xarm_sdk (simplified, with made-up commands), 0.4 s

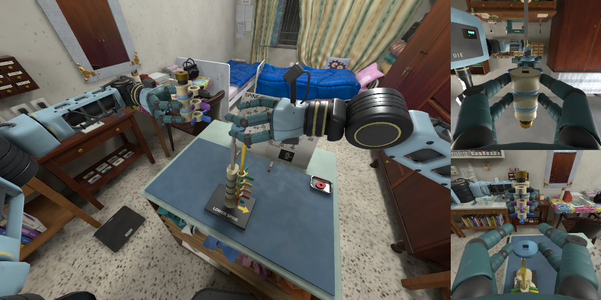R 430 11 404, 37 89 -28, 92 -38 0, 38, tips 19 -27 131, 19 27 131, -19 28 131, -19 -28 131. L 474 146 403, -35 -94 0, 94 -35 1, 39, tips 18 27 131, 19 -29 131, -19 -27 131, -19 27 131. Base. Camera 137 10 583, 73 8 -68, 11 -99 0
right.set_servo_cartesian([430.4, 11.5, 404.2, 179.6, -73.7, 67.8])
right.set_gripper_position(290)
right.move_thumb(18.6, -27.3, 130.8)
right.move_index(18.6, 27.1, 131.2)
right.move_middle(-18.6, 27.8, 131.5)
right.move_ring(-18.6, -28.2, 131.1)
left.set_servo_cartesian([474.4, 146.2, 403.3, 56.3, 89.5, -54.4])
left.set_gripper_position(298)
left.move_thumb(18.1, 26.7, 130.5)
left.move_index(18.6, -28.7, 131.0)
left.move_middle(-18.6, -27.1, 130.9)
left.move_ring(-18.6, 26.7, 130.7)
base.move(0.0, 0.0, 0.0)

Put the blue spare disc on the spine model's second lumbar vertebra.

right.set_servo_cartesian([426.0, 19.3, 403.7, 179.8, -73.9, 67.7])
right.move_thumb(18.6, -27.2, 131.0)
right.move_index(18.6, 27.4, 131.3)
right.move_middle(-18.6, 19.9, 129.4)
right.move_ring(-18.6, -19.2, 130.1)
left.set_servo_cartesian([474.5, 146.0, 403.6, 58.5, 89.5, -52.1])
left.set_gripper_position(188)
left.move_thumb(18.0, 11.6, 126.5)
left.move_index(19.6, -1.7, 122.0)
left.move_middle(-17.6, -2.1, 121.9)
left.move_ring(-17.6, 2.7, 122.7)
